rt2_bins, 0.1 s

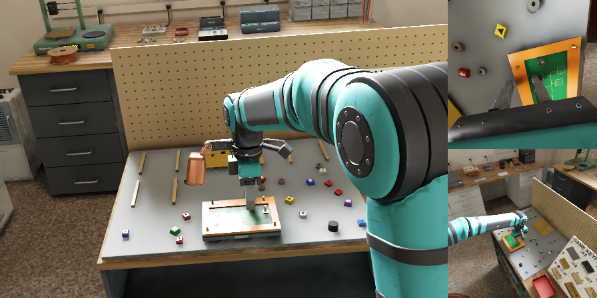R 771 -105 778, 0 0 -100, -92 38 0, 40. Base. Camera -30 287 1412, 81 -34 -49, -42 -91 -6

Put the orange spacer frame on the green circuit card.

0 129 128 135 127 128 128 137 128 128 128
